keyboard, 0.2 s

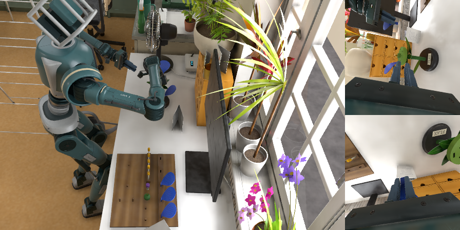R 6 1144 1268, 23 97 -1, 2 1 100, 13. L -158 1166 1512, 84 24 -48, -21 97 12, 11. Base. Camera 2111, 4 71 70, 100 -6 0

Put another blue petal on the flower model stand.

R> d2 r10 w42 e1 x5
